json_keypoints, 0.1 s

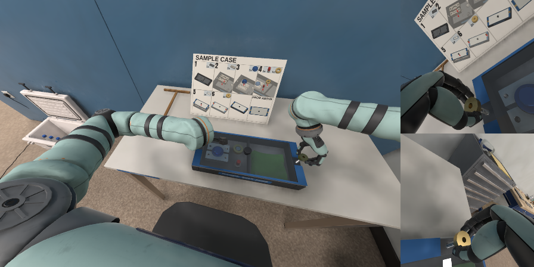R 420 -286 950, 0 0 -100, -65 -76 0, 23, tips 12 20 104, 18 56 105, 3 57 105. L 402 104 954, 0 0 -100, -94 -34 0, 24, tips 13 -21 104, 18 -57 105, 4 -58 105. Base. Head 14 49. Camera 113 19 1401, 57 16 -80, 25 -97 -2
{"right": {"points": [419.4, -285.7, 1070.1, 433.5, -269.1, 950.2, 405.5, -302.2, 950.1], "thumb": [11.7, 20.4, 104.4], "index": [17.6, 56.2, 105.3], "middle": [3.1, 56.5, 105.2]}, "left": {"points": [401.4, 104.7, 1073.9, 381.2, 97.0, 953.8, 422.3, 111.6, 953.9], "thumb": [13.2, -21.1, 104.2], "index": [18.0, -57.2, 105.3], "middle": [3.7, -57.6, 105.3]}, "base": [0.0, 0.0, 0.000], "head": [0.249, 0.849]}

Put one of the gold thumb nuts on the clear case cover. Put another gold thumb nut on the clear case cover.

{"right": {"points": [420.2, -285.1, 1065.6, 429.5, -274.1, 945.6, 411.1, -295.8, 945.6], "thumb": [12.0, 29.4, 102.5], "index": [16.7, 49.7, 103.7], "middle": [3.4, 54.6, 104.5]}, "left": {"points": [400.7, 104.0, 1067.3, 387.6, 98.8, 947.3, 414.5, 108.4, 947.3], "thumb": [13.3, -29.4, 102.7], "index": [17.2, -53.3, 104.7], "middle": [4.0, -54.0, 104.2]}, "base": [-0.1, 0.2, 0.000]}
